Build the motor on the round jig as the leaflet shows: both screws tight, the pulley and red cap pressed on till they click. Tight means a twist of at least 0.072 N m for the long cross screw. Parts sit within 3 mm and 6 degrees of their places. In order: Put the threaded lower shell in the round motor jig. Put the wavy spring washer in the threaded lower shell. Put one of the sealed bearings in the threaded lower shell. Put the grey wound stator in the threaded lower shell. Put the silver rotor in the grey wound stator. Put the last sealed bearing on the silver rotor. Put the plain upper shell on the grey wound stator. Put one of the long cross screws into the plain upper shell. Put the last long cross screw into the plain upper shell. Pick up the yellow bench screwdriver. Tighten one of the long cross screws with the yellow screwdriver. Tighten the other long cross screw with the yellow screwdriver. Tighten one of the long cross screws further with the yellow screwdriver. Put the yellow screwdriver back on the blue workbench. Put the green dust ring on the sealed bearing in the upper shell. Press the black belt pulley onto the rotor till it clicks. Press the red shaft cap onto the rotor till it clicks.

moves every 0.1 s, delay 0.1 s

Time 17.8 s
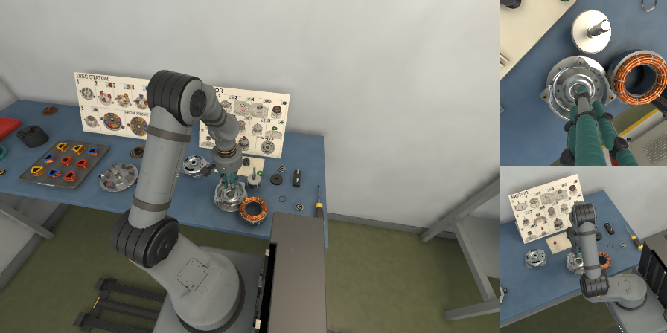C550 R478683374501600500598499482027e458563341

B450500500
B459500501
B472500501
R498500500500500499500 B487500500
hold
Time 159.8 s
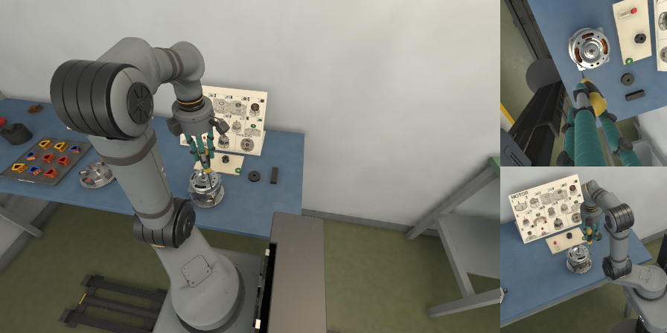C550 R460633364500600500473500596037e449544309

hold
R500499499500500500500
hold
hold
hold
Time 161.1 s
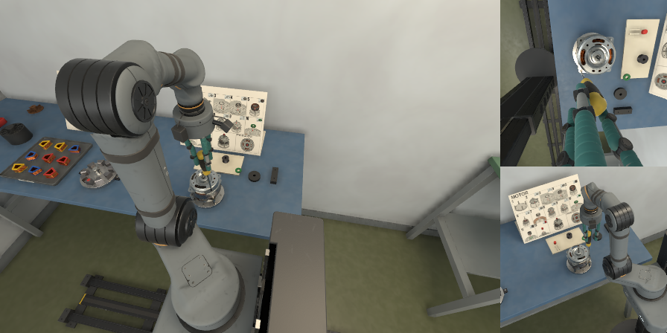C550 R460636365500600500448500585037e450544310

R500508499
R500508499500504500500
R498505499500525500500
R496503499500547500500
R495503499500556500500
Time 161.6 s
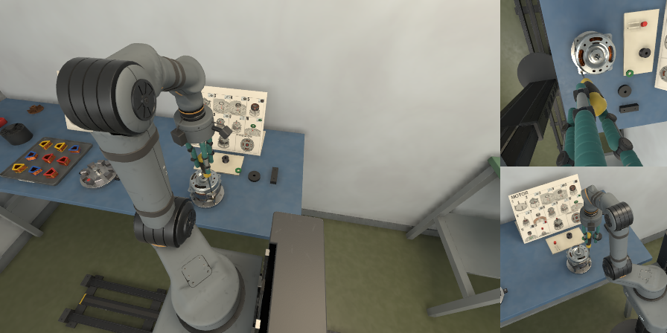C550 R459639365500600500469500595037e449544311

R495503500500558500500
R496503501500558501500
R496503502500558501500
R496503502500559501500
R496503503500559501500
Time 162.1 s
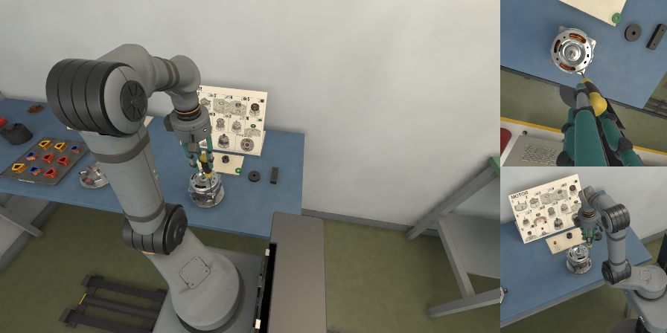C550 R457639365501600500570499571037e446545311

R497503504500559501500
R497503504500558501500
R499503504501558502500
R500503505501559502500
R501503505501559501500
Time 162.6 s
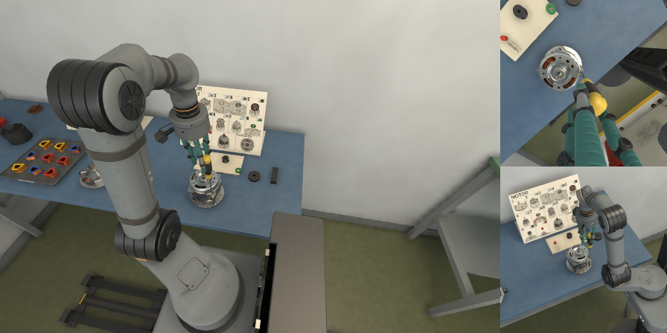C550 R457639367501600500595499469037e445546313

R501504505501558501500
R503504504501558501500
R504504503502559501500
R504504501502558501500
R504504501502558500500
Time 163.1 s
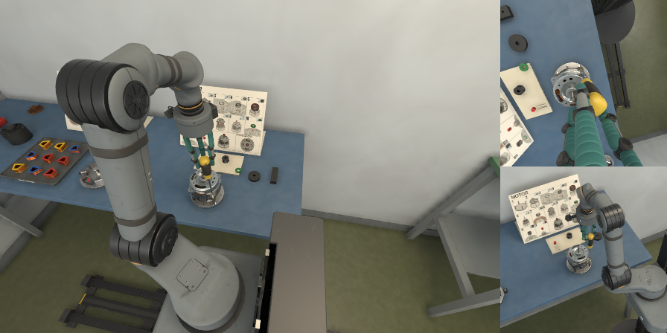C550 R458639369500600499514499401037e445547316

R504504500501558500500
R504504499501559500500
R504504498501558500500
R503504497501554500500
R502504499501534499500
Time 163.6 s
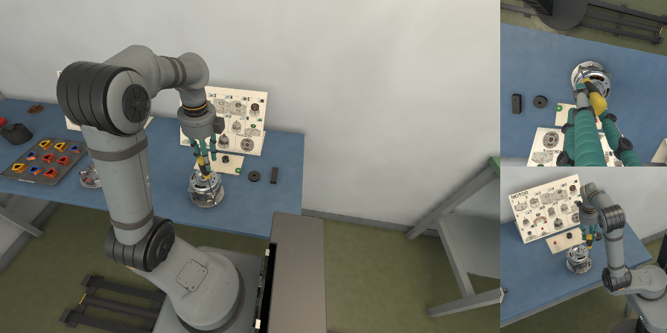C550 R461639368499600500419499442037e445548316

hold
R500504501
hold
hold
R501501501
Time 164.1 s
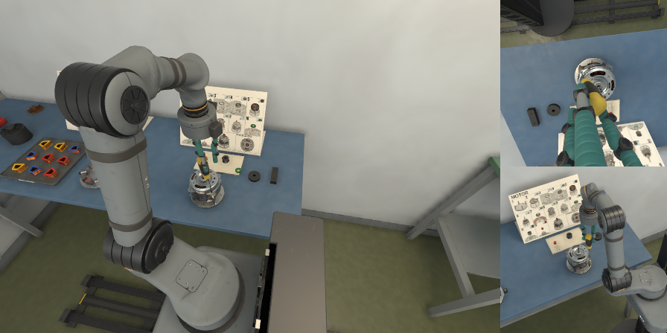C550 R461639368499600500409499459037e445548315

R501496501
R500494502500485499500
R498495503500461499500
R496498503500447500500
R496500504500443501500
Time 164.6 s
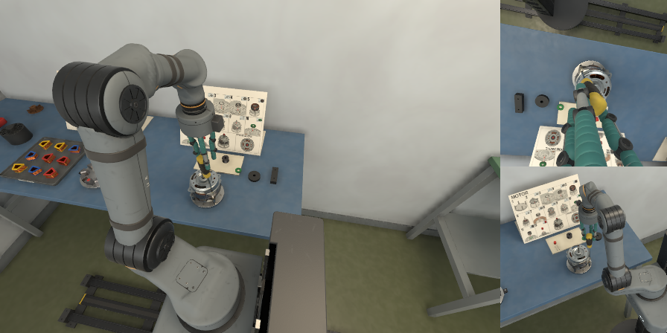C550 R460638368501600500432500427037e445547314

R495500503499443500500
R495500501499443500500
R495500499500443500500
R495500498500442501500
R495500497499443501500
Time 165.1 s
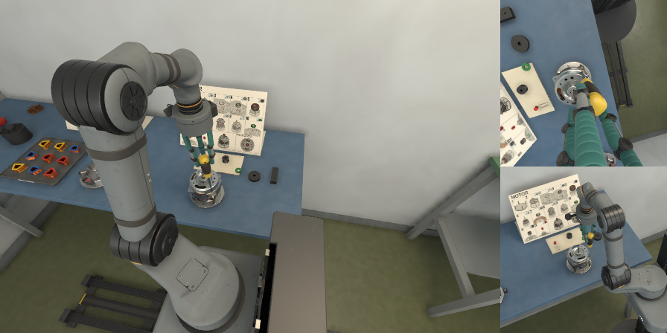C550 R458638369501600500534500406037e445547314

R496500497499442500500
R497500496499443500500
R498499495499443500500
R500500495500442500500
R501500495500442500500
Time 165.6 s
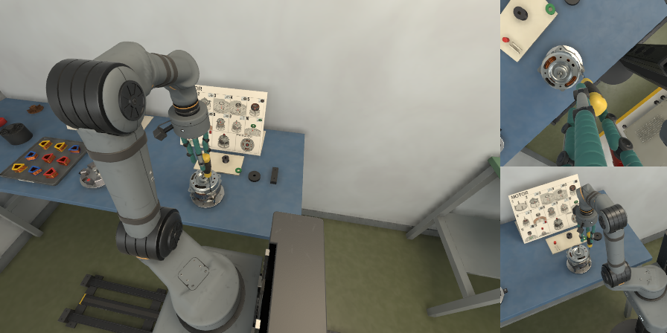C550 R456638367500600500599500488037e445545313

R501500495499443500500
R502500496499442499500
R504500496499443499500
R504499497499443500500e502500499
R505500498499443500500
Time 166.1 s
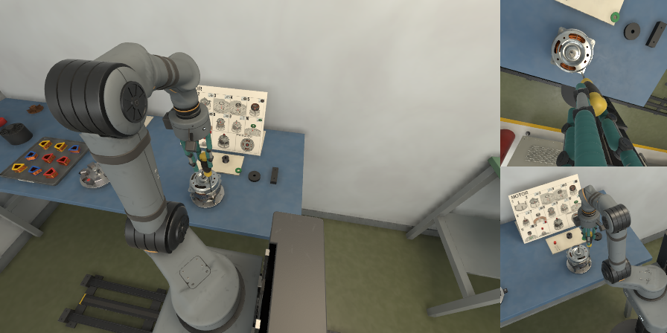C550 R457638364500600500555500583037e447544310

R505500499500442499500
R505500500500442499500
R505500501499443500500
R503500501499458500500
R501499501500481500500
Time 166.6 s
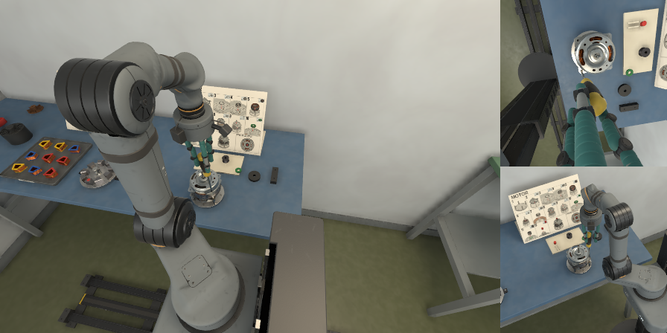C550 R460638364500600500453500588037e449544310

hold
hold
hold
hold
hold
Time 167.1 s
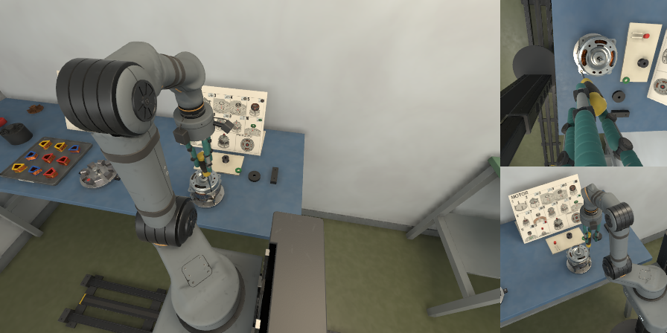C550 R460638364500600500446500584037e450544310

R500506500
R499510500500504500500
R497507500500525500500
R496504499500547500500
R495504499500556500500
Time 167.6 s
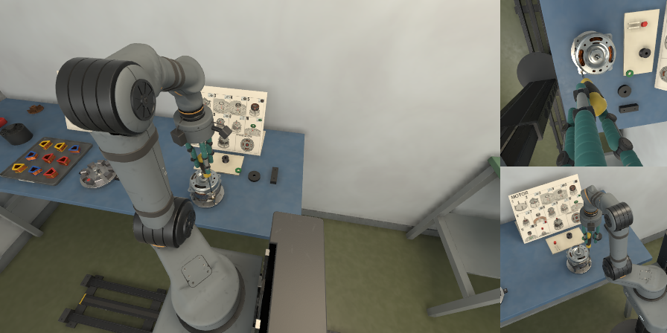C550 R459639365500600500469500595037e449544311

R495504500500558501500
R495504501500559501500
R495504502500558501500
R496504503500558501500
R496504504500558501500
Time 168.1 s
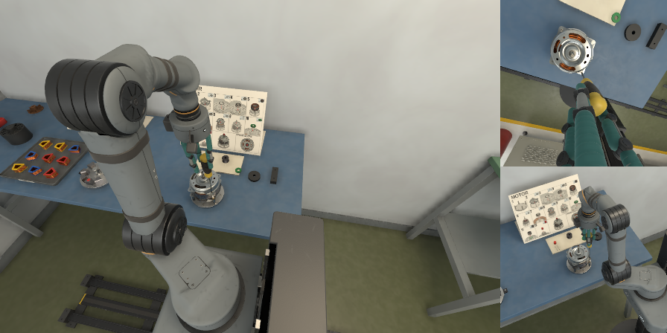C550 R457639365501600500570499571037e446545311

R497504504500558502500
R498504505501559502500
R499504505501558501500
R499504505501558501500
R501504505501559501500
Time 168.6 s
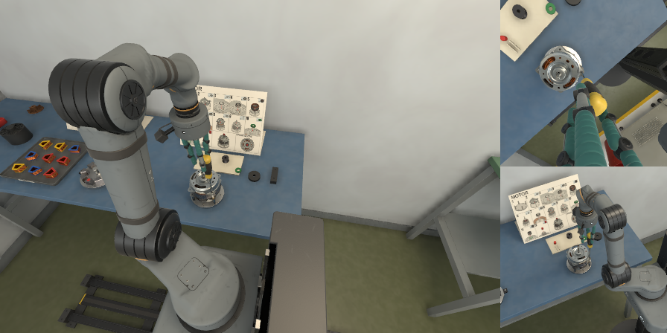C550 R456639368501600499595499469037e445546314

R502504505501558501500
R503504504502558501500
R504505502502558501500
R504505501502559501500
R504505501502559500500
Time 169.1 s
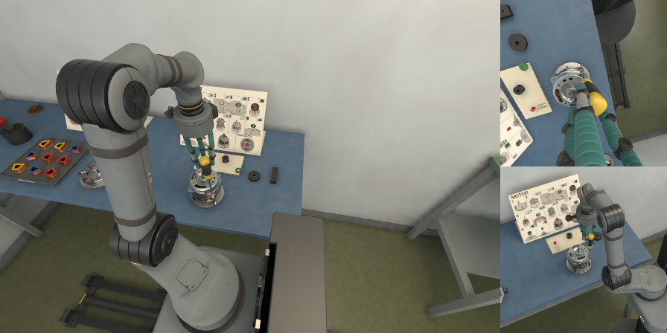C550 R459639369500600499515499401037e445547316

R504505500501558500500
R504505499501558500500
R504505498501558500500
R503504498501554499500
R501499499500534499500
